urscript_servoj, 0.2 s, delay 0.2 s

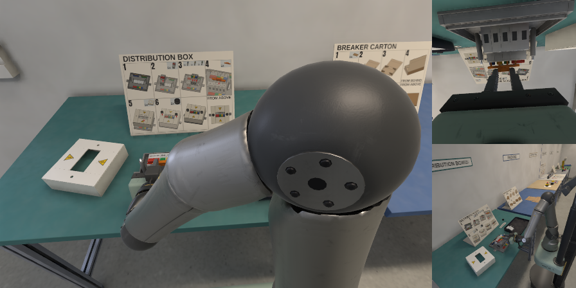R joints -27 10 35 141 -108 67 147, 407 268 102, 96 -1 -27, 0 100 -1, 25. Torso joints 382. Base. Camera 14 144 547, 72 -5 -69, -8 -100 0
servoj([-0.4754, 0.1725, 0.6131, 2.4574, -1.8868, 1.1674, 2.5658])
rq_move(198)
set_torso([0.382])
set_base([0.000, 0.000, 0.0000])

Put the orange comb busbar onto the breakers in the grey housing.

servoj([-0.4794, 0.2143, 0.6104, 2.4711, -1.9151, 1.1929, 2.6168])
rq_move(220)
